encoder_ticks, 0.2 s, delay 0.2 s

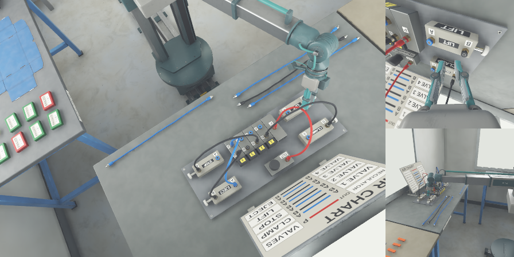R joints -16 92 195 195 -21 -78 4, 940 180 93, 33 -26 -91, -18 92 -33, 21. Torso joints 630. Base. Camera 1158 -243 1066, -36 1 -93, 51 84 -19
1862,3095,195,195,1814,1160,2096,21,630,0,0,2048

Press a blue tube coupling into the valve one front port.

1856,3092,197,197,1770,1049,1898,21,630,0,0,2048
